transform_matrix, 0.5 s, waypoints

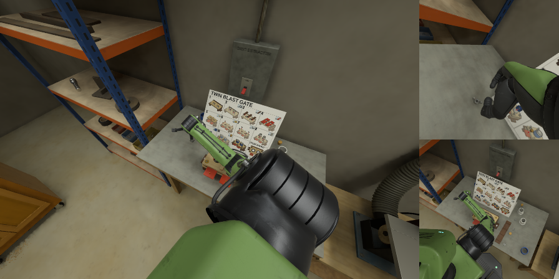R 546 -404 68, 0 0 -100, 70 -71 0, 14, tips 17 27 106, 17 67 107, 6 43 75, -10 40 66. Base. Head -49 52. Camera 100 -57 722, 41 -47 -78, -75 -66 0
matrix: 0.710 0.704 0.002 0.546 0.704 -0.710 -0.002 -0.404 0.000 0.003 -1.000 0.068; gripper: 0.014; thumb: 0.017 0.027 0.106; index: 0.017 0.067 0.107; middle: 0.006 0.043 0.075; ring: -0.010 0.040 0.066
base: 0.000 0.000 0.000
head: -0.849 0.900

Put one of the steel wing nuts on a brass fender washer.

matrix: 0.710 0.704 0.004 0.546 0.704 -0.710 -0.001 -0.403 0.002 0.003 -1.000 0.000; thumb: 0.017 0.026 0.106; index: 0.017 0.067 0.108; ring: -0.010 0.040 0.067
